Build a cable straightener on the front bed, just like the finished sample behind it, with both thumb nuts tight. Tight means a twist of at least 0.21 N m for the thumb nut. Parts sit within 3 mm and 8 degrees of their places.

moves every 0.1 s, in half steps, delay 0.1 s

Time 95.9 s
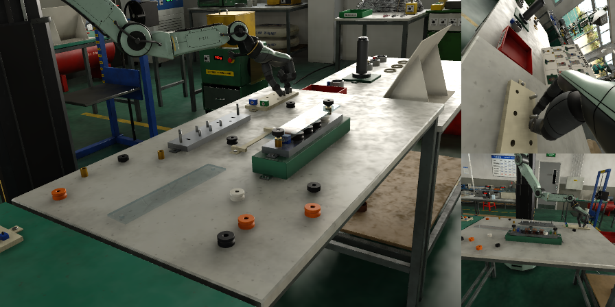C521 R540598648525594476587489548000t519541648i522568650m507552590r487548580e423540607

Rt501504500
Rt501504499i501494498m500500499r500500499
Rt502509497i502489495m501500496r500500497
Rt502514495i502484493r500500496
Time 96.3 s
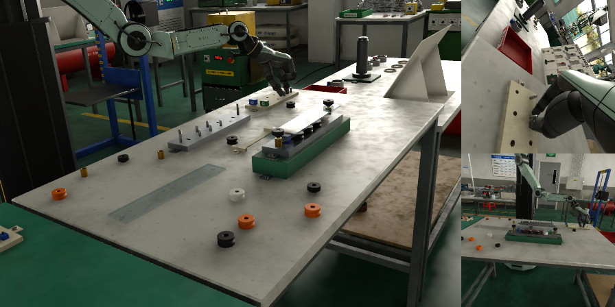C521 R540598648526594476587488548000t519543649i522566651m507552589r487548579e423540607

Rt502509497i502490496m500500496r500500496
Rt501505498i501494498m500500496r500500496
R500498500m500500496r500500497
R500496500m500500496r500500497
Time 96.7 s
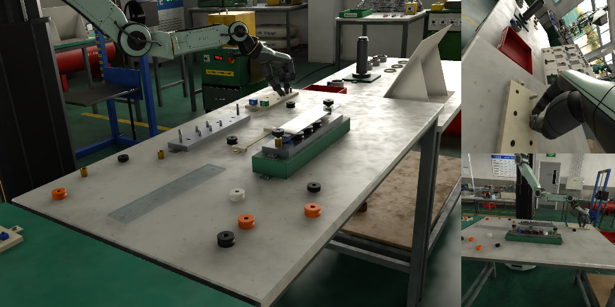C521 R540598648526594476587489548000t519543648i522566650m508552583r487548574e423540607

R500490500m500500496r500501497
R500486500
R502484498m500501497r499501498
R502480498
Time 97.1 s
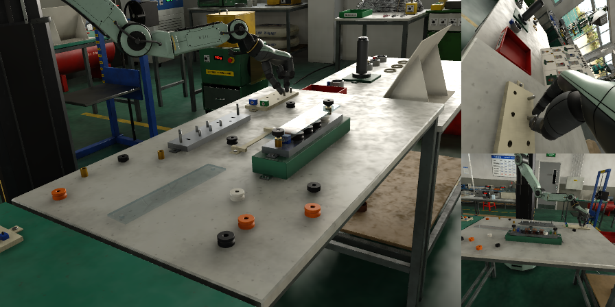C521 R540596648526594476587489548000t519543648i522565650m508552579r487549571e422540607

R502476498m500501498r500501498
R500472500
R500472500r500502499
R500478500498500500500
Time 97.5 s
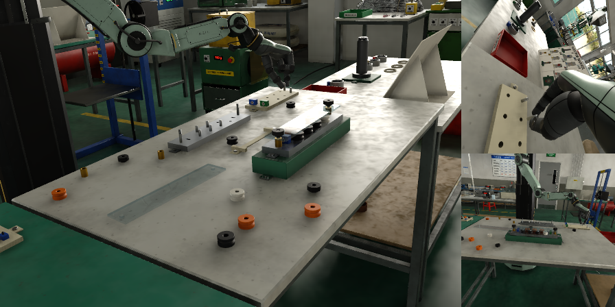C521 R540590648526594477587488548000t519543648i522565650m508554577r487550569e423540607

R500486500
hold
hold
hold
R490494487
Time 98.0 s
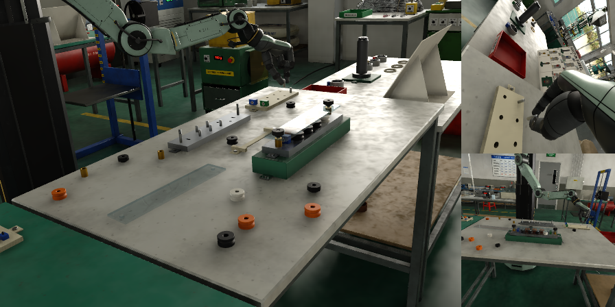C521 R540588648526594476587489548000t519543648i522565650m508554577r486551568e423540607

R479486472
R467478459t502506499i501493498
R460474452t502508498i501492497r500500499
R455478445t502509498i501490497m500500499
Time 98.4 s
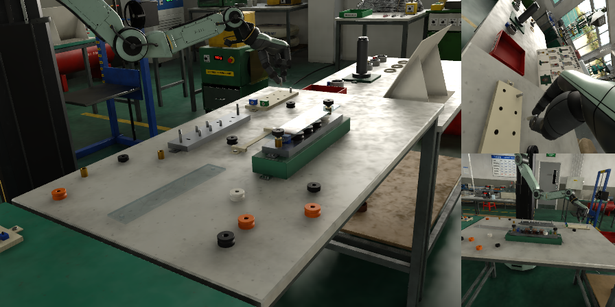C521 R536585642526594476587489549000t519543648i522565650m508554577r486551568e418545604

R451486441500500502500t502511497i502489496
R446494436t502512496i502487495
R444498432500500504500t502514496i502486495
R444500430
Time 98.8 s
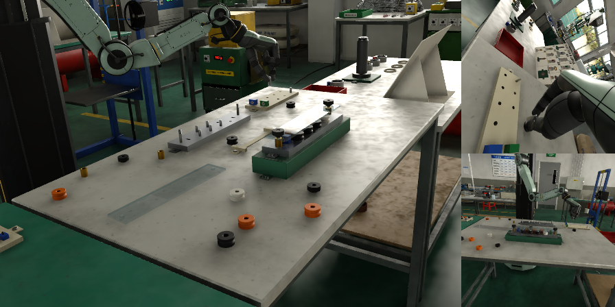C521 R525581630526594476586488549000t519543648i522565650m508554576r486551568e408553596

R446500430
R443502428500502504500
R443500428
R445500428498500504500
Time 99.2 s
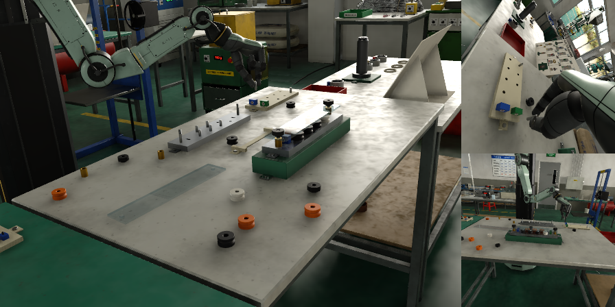C521 R513581614525594477587489549000t519544648i522565650m508554576r486551568e396559588

R446502430
R444502432500500504500
R442500432
R444500430500502504500
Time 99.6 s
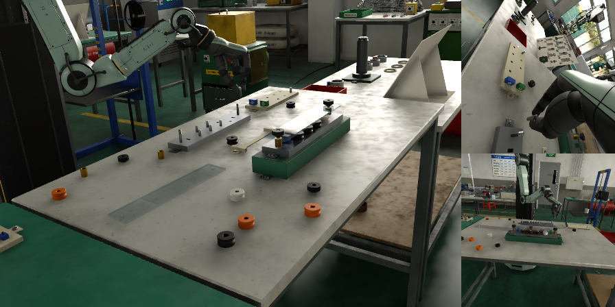C521 R500581599523595478587490549000t519544648i522565650m508554576r486551568e384562583

R446504430
R455518441
R464532454
R474536467t503511496i502488495
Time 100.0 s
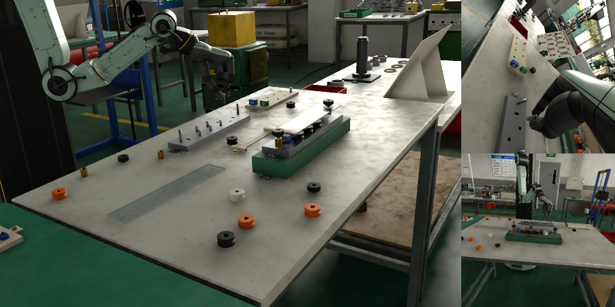C521 R488583584522595478587491548000t519544648i522565650m508554576r486551568e373564580

R483532478t502506498i501493497m500501499
R491528489t502505499i501494498m500501500
R496526498
R498520500i501494498
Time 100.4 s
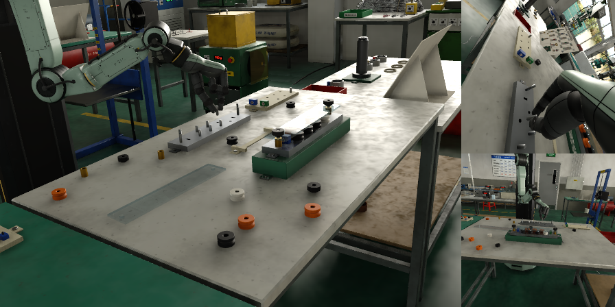C521 R484590579521595478587492548000t519543648i522565650m508554575r486551568e366565580

R498512500m500499501r500500501
R500506500
R500502500
hold
